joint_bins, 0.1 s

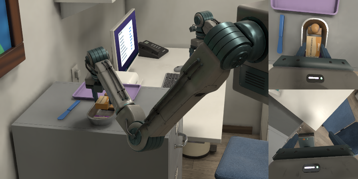R joints 48 0 68 0 -116 0, 725 -240 84, 0 0 -100, 0 -100 0, 110. L joints 29 20 94 33 -108 -38, 643 336 74, 24 -20 -95, -70 -71 -3, 48. Torso joints 919. Camera -790 1085 793, 78 -49 -39, -54 -84 -3

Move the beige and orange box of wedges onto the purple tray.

128 128 127 128 128 128 255 134 124 129 123 127 128 98 128
